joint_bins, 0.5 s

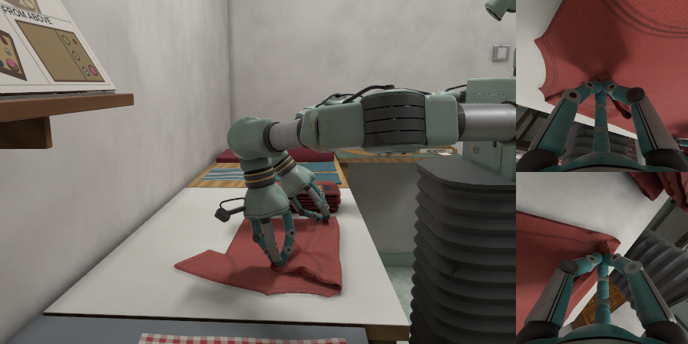R joints 90 17 -107 67 -97 123 10, 459 -103 28, -61 3 -79, -79 8 61, 1, tips 0 -8 148, 5 6 148, -7 6 148. L joints 94 25 -104 67 -110 108 -29, 567 191 31, -20 2 -98, 80 -57 -18, 0, tips 0 9 148, 6 -5 149, -5 -5 148. Torso joints 248. Base. Camera 534 1020 368, 8 -98 -20, -100 -8 -2

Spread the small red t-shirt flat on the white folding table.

129 127 127 126 128 130 126 42 128 99 139 158 146 145 98 145 145 128 129 128 130 128 127 130 50 128 157 139 161 109 146 95 109 146 128 128 128 128
